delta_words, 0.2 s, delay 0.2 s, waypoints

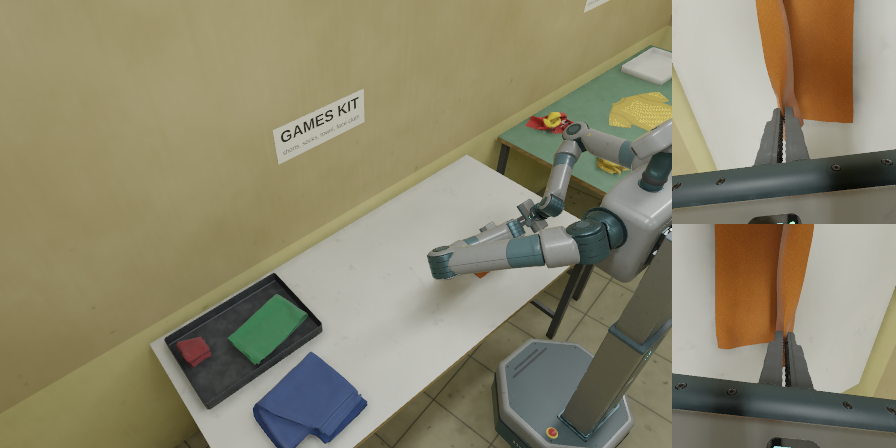R 660 1534 1519, -32 84 44, -48 -54 69, 5. L 487 1534 1398, -31 84 45, 48 54 -69, 5. Base. Camera 1625, -4 70 72, 100 6 0

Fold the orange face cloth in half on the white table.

R right 16 down 28 near 21 tipaway 5 tipleft 3 open 1 L right 16 down 28 near 20 tipaway 5 tipleft 3 close 1 B500499500
